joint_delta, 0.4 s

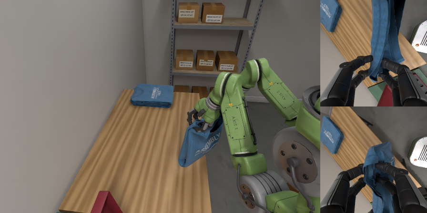R joints -23 -34 96 65 126 131 -35, 492 -50 358, 40 6 -91, -90 -13 -41, 3, tips 19 -10 145, 18 9 144, -18 9 143, -18 -9 144. L joints -18 -38 88 83 46 -144 77, 467 120 359, 41 5 -91, -90 -13 -41, 2, tips 17 10 145, 18 -8 144, -18 -9 144, -18 9 144. Torso joints 832. Base. Camera 53 537 868, 69 -41 -59, -51 -86 0

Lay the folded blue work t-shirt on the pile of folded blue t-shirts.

R567452499569556504377497t499521489i500470482m500471483r500529483 L390474514514471433695498t501479489i500529482m500529482r500471483 B500500500
